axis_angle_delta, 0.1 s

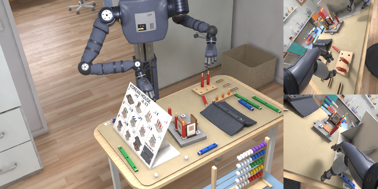R 332 -45 102, 0 0 -100, 96 29 0, 96, tips 15 -12 123, 21 106 124, 4 106 125, -13 107 122, -28 104 102. L 156 383 173, 0 0 -100, -93 36 -1, 33, tips 15 -23 125, 24 -71 126, 7 -71 125, -10 -40 66, -21 -39 60. Base. Camera 2047 -252 1263, -83 8 -55, 15 98 -9

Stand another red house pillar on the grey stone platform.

right position: 0.1 0.0 0.0; thumb: 0.0 0.0 0.0; ring: 0.0 0.0 0.0
left position: -0.1 0.1 -3.8; rotation: 0.11 0.11 0.99 1.3; gripper: 3.4; thumb: 0.0 0.0 0.0; index: 0.0 0.0 0.0; middle: 0.0 0.0 0.0; ring: 0.0 0.0 -0.1; little: 0.0 0.0 0.0
base: 0.0 0.0 0.0
